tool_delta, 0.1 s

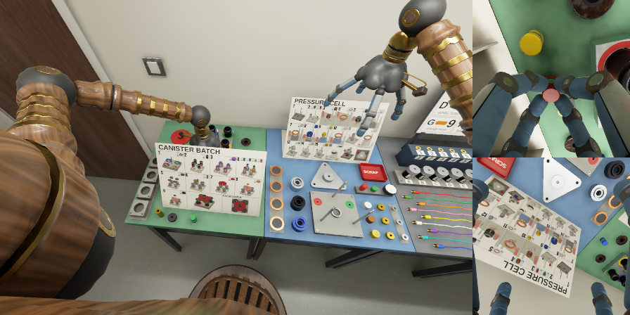R 424 484 539, 0 100 0, -95 0 31, 195, tips 0 -110 179, 109 0 179, 0 109 179, -109 0 179. L -138 823 562, 0 100 0, -43 0 90, 19, tips 0 19 178, 19 0 179, 0 -20 178, -20 0 178. Base. Camera 1720, 0 82 57, 100 0 0

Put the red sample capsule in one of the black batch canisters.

R500500500t500500500i500500500m500500500r500500500 L497507471500500505486t500491496i486500493m500514493r514500493 B500500500
